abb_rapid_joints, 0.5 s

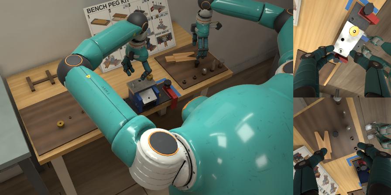R joints 77 68 -56 92 87 -92 -118, 515 -307 142, 0 0 -100, -93 38 0, 76, tips 0 -47 146, 12 46 147, -12 46 147. L joints 102 35 -76 84 -87 87 -84, 499 16 162, 1 0 -100, -90 -43 -1, 38, tips 0 28 145, 12 -27 146, -12 -27 146. Torso joints 461. Base. Camera -182 425 934, 54 -37 -75, -53 -85 3
T_ROB_R: MoveAbsJ [76.7,68.4,-56.4,91.9,86.8,-92.1,-118.1], vmax, fine, tool0;
T_ROB_R: g_MoveTo 76.1;
T_ROB_R: Set_thumb [0.0,-47.3,145.8];
T_ROB_R: Set_index [11.5,45.9,146.6];
T_ROB_R: Set_middle [-11.5,45.8,146.9];
T_ROB_L: MoveAbsJ [102.0,35.5,-76.5,84.3,-87.2,87.2,-84.2], vmax, fine, tool0;
T_ROB_L: g_MoveTo 38.1;
T_ROB_L: Set_thumb [0.0,27.9,145.5];
T_ROB_L: Set_index [11.5,-27.3,146.3];
T_ROB_L: Set_middle [-11.5,-27.3,146.4];
Set_torso [460.6];
Set_base [0.0,0.0,0.0];

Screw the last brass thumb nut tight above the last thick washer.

T_ROB_R: g_MoveTo 76.6;
T_ROB_R: Set_thumb [0.0,-46.9,145.8];
T_ROB_R: Set_index [11.5,46.2,146.6];
T_ROB_L: MoveAbsJ [94.0,52.5,-77.4,91.9,-89.1,83.1,-40.3], vmax, fine, tool0;
T_ROB_L: g_MoveTo 38.3;
T_ROB_L: Set_thumb [0.0,28.0,145.4];
T_ROB_L: Set_index [11.5,-27.5,146.3];
T_ROB_L: Set_middle [-11.5,-27.5,146.4];
